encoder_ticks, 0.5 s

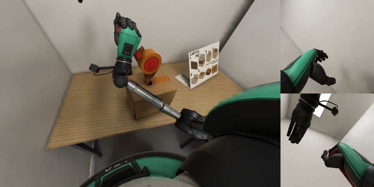R joints 26 17 -38 109 71 67 -61, 509 -139 1314, 90 -22 37, -43 -34 84, 0, tips 37 64 102, 19 35 73, 5 33 73, -10 34 70, -23 38 54. L joints 112 26 -81 106 29 -77 69, 550 -28 1409, 77 -2 -64, -63 20 -76, 75, tips 15 -2 125, 21 -92 125, 4 -92 125, -13 -93 122, -28 -94 107. Torso joints 355. Base. Camera 85 -30 1409, 59 -26 -76, -39 -92 1
2339,2236,1616,3292,2853,2808,1353,0,37,64,102,19,35,73,5,33,73,-10,34,70,-23,38,54,3323,2349,1130,3253,2382,1176,2834,75,15,-2,125,21,-92,125,4,-92,125,-13,-93,122,-28,-94,107,355,0,0,2048

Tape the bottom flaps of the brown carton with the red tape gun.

2356,2207,1567,3237,2794,2818,1351,0,34,74,96,21,42,52,4,41,54,-9,41,46,-22,38,54,3323,2347,1130,3251,2382,1177,2834,75,15,-2,124,21,-92,125,4,-92,125,-12,-92,121,-28,-94,108,355,0,0,2048
